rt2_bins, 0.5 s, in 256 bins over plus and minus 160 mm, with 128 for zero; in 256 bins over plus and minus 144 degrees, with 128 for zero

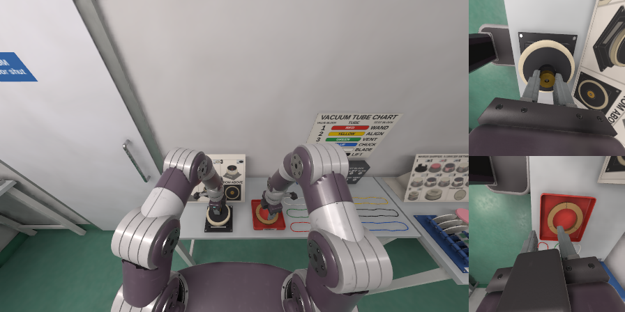R 380 -159 1011, 0 0 -100, 96 26 0, 42. L 422 87 961, 0 0 -100, 99 -13 0, 29. Base. Camera 25 0 1713, 73 1 -69, 1 -100 0

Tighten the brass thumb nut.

0 128 128 128 128 128 128 142 129 128 128 128 128 75 253 128 128 128
